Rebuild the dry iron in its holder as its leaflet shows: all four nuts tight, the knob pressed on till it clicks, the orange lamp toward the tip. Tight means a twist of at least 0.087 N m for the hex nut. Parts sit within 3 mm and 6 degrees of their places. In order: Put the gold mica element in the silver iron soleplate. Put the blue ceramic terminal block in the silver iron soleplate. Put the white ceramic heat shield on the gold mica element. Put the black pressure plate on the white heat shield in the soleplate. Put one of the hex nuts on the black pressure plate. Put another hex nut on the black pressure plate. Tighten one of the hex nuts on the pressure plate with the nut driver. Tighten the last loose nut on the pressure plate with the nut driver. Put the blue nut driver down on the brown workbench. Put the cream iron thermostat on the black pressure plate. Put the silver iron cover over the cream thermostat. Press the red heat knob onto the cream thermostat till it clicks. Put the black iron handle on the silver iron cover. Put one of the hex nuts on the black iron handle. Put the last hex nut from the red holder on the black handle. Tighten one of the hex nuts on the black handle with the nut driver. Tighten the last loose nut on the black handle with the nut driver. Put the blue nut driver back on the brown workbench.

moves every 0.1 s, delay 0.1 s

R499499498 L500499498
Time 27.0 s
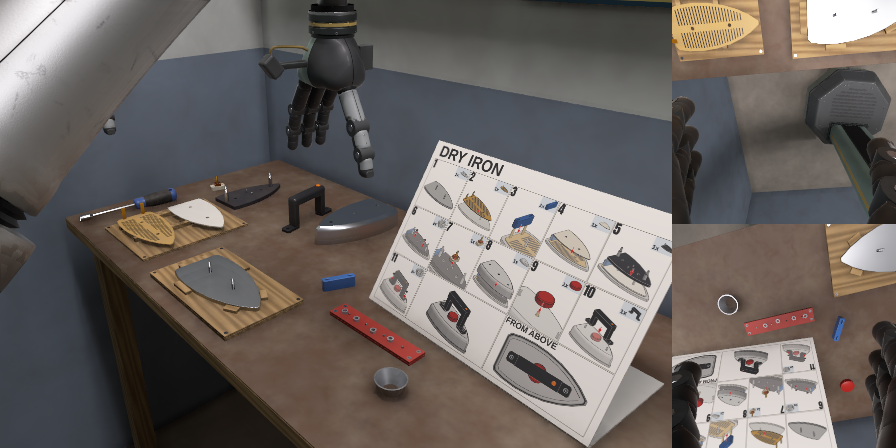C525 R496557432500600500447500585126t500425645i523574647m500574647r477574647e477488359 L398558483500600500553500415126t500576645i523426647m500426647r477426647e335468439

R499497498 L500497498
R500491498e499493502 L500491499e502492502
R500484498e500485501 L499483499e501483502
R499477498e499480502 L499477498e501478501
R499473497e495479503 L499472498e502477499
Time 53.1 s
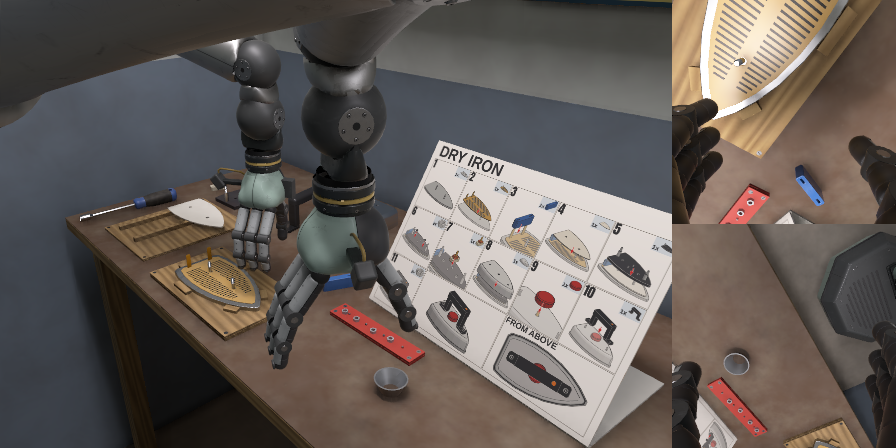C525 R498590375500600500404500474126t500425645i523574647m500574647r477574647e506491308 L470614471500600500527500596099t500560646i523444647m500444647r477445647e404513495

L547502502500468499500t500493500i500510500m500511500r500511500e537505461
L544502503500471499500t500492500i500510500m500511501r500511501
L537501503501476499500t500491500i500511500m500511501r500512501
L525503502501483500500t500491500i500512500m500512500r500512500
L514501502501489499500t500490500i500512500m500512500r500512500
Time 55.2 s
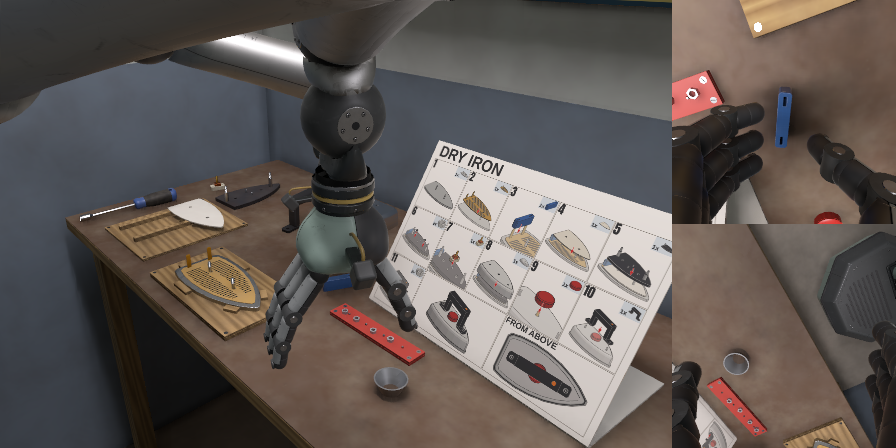C525 R498590375500600500404500474126t500425645i523574647m500574647r477574647e506490308 L497620472500600500469500595031t500526644i523477646m500477646r477477646e428523463

L499518500t500505502
L498515499e505515482
L498510499e502509489
L497506500e501505495
Le501504496
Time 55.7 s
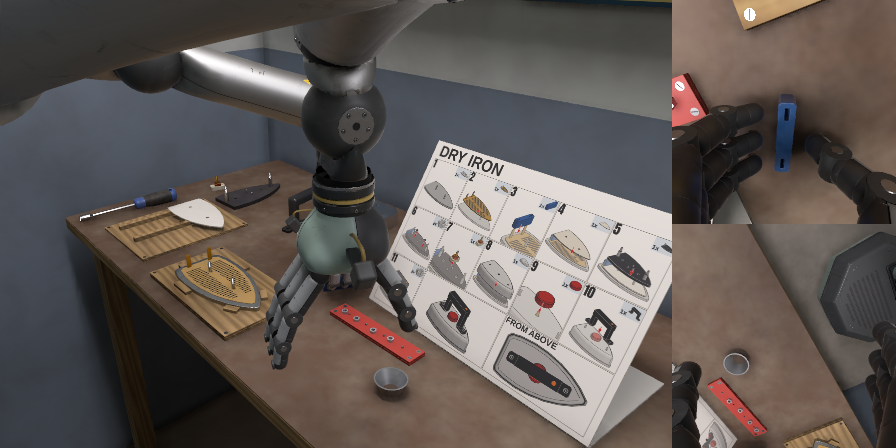C525 R498590375500600500404500474126t500425645i523574647m500574647r477574647e506490308 L498630472500600500469500595033t500526645i523476646m500476646r477476646e430530454

hold
L497499499
hold
Lt500496500i500502501m500502501r500502501
Lt500495500i500504501m500504501r500504501
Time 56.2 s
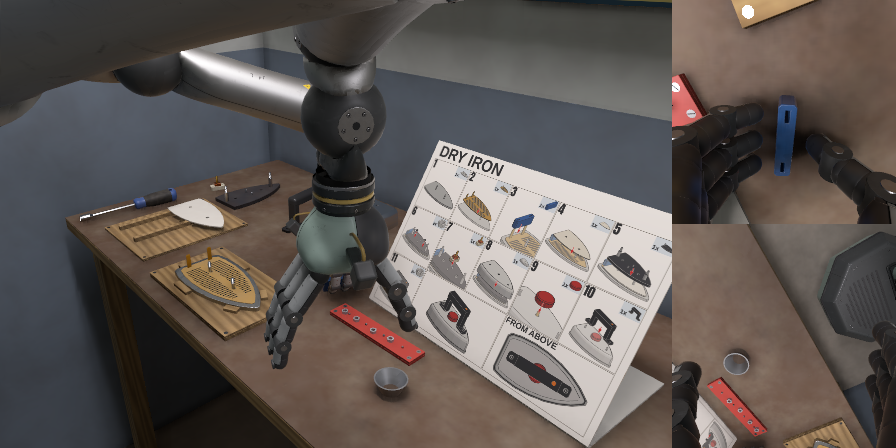C525 R498590375500600500404500474126t500425645i523574647m500574647r477574647e506490308 L499631472500600500469500595033t500527645i523476646m500476646r477476646e430531454

Lt500494500
Lt500494500i500506500m500506500r500506500
Lt500495500i500506500m500506500r500506500
Lt500495500i500506500m500506500r500506500
Lt500495500i500506500m500506500r500506500
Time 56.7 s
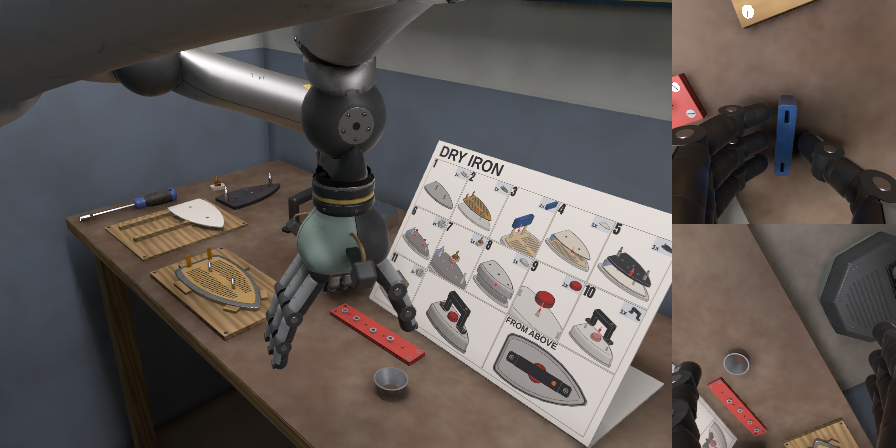C525 R498590375500600500404500474126t500425645i523574647m500574647r477574647e506490308 L499631472500600500469500595020t500520645i523482647m500482647r477482647e430531454

Lt500495500i500506500m500506500r500506500
Lt500495500i500506500m500506500r500506500
Lt500499499i500506499m500507499r500507499
Lt500495498i500503498m500503498r500503498
Lt500489495i500505497m500505497r500505497
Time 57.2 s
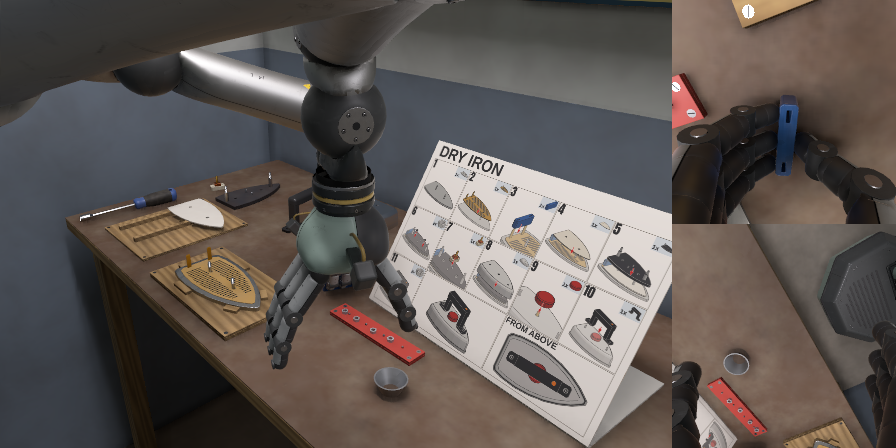C525 R498590375500600500404500474126t500425645i523574647m500574647r477574647e506490308 L499631472500600500469500595010t500516646i523488648m500488648r477488648e430531454

Lt500482492i500506497m500506497r500506497
Lt500482492i500507497m500507497r500507497
Lt500484493i500508497m500508497
Lr500508497
hold
L495498499
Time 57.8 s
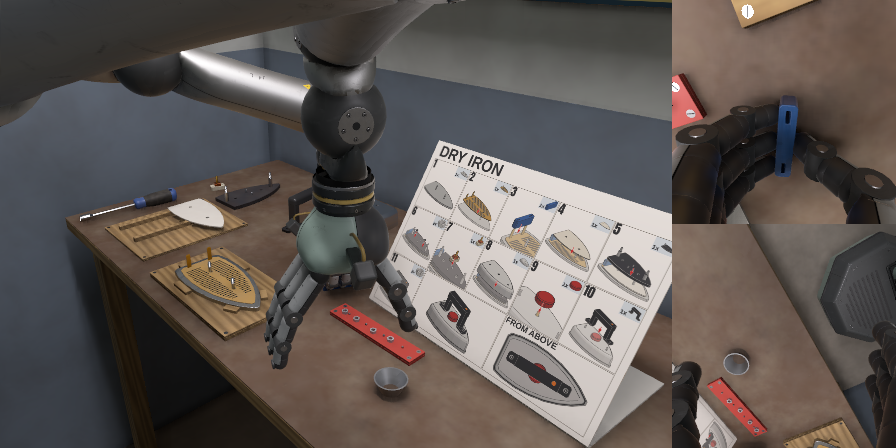C525 R498590375500600500404500474126t500425645i523574647m500574647r477574647e506490308 L498631472500600500469500595008t500514645i523489647m500489647r477489647e430531454

hold
hold
hold
hold
L496487500
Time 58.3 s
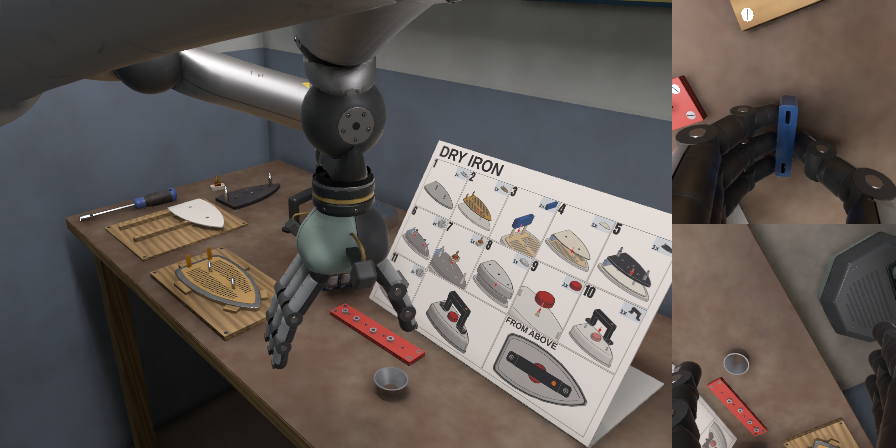C525 R498590375500600500404500474126t500425645i523574647m500574647r477574647e506490308 L498631472500600500469500595008t500514645i523489647m500489647r477489647e430531455

L494474500
L490462502
L481459502499499500500
L466470507499495501500
L452486510500491501500e462485550
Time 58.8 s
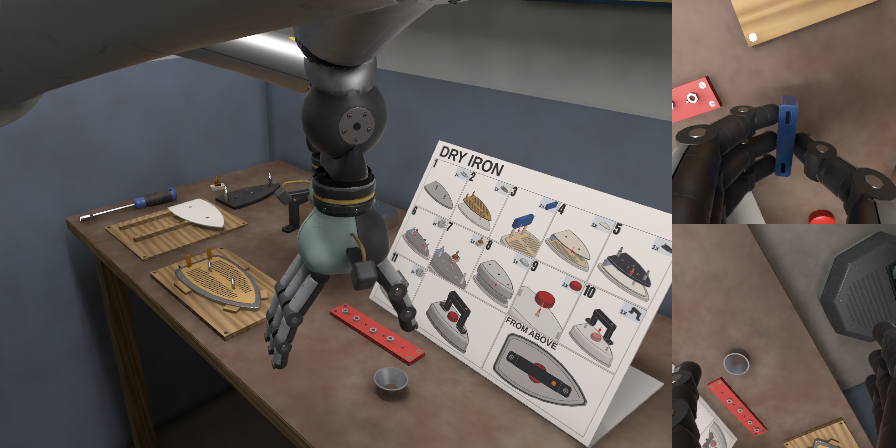C525 R498590375500600500404500474126t500425645i523574647m500574647r477574647e506490308 L493615473501600500468500595008t500514645i523489647m500489647r477489647e424519471

L445494511500490500500e459483548
L441496511499490500500e455485543
L443498510499490500500e456493536
L443500510499490501500e456499531
L445498511499491501500
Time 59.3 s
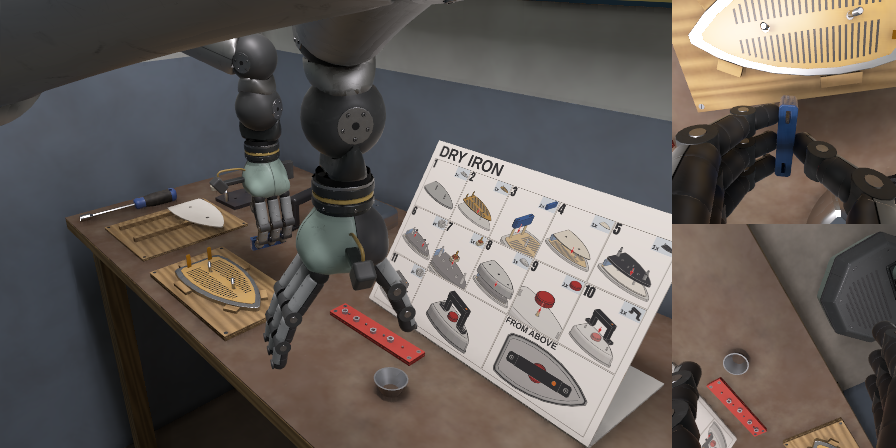C525 R498590375500600500404500474126t500425645i523574647m500574647r477574647e506490308 L463613480501600500450500587008t500514645i523489647m500489647r477489647e400511497

L444499512499491501500
L446500512500491500500
L450500511500492500500
L462499508500494501500
L474499505500495501500
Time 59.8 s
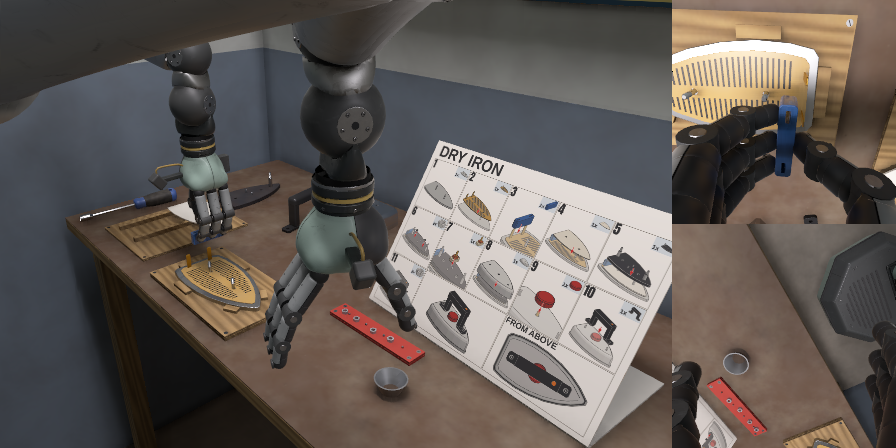C525 R498590375500600500404500474126t500425645i523574647m500574647r477574647e506490307 L435612487501600500437501578008t500514645i523489647m500489647r477489647e374512510

L487500502
L496500500
hold
hold
hold
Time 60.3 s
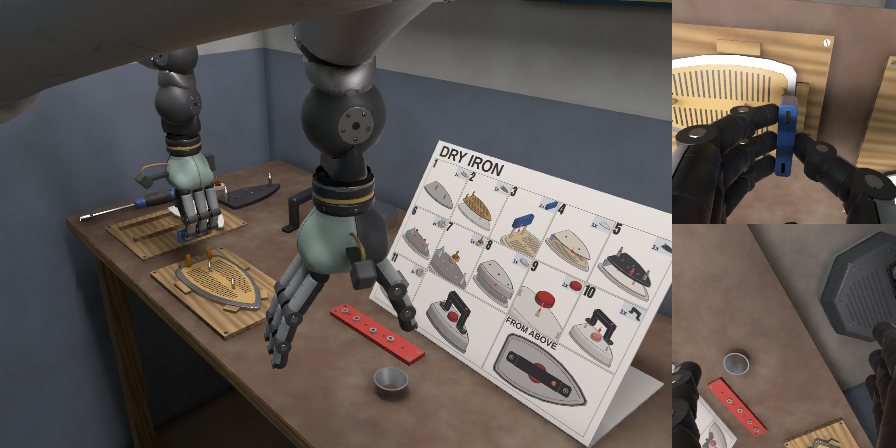C525 R498590375500600500404500474126t500425645i523574647m500574647r477574647e506490308 L431613488500600500434500576008t500514645i523489647m500489647r477489647e368512511

hold
L500499500
L501500500
hold
hold
L500504499499500499500
